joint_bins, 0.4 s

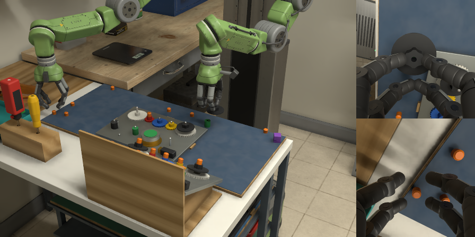R joints 14 54 -5 41 145 110 -1, 659 -338 48, 0 0 -100, -67 74 0, 24, tips 18 -20 147, 18 20 146, -18 20 146, -18 -20 146. L joints -9 -32 66 80 116 152 -41, 405 149 93, 0 1 -100, 97 24 0, 15, tips 18 13 146, 18 -18 146, -18 -6 146, -18 4 146. Torso joints 789. Base. Camera 1470 883 793, -67 -54 -50, -63 78 -1

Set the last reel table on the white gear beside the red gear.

128 129 127 127 129 125 129 50 128 128 128 128 128 128 128 128 128 128 128 128 94 171 112 102 128 128 152 1 128 128 128 128 128 128 128 128 128 128 128 128 128 128 128 128
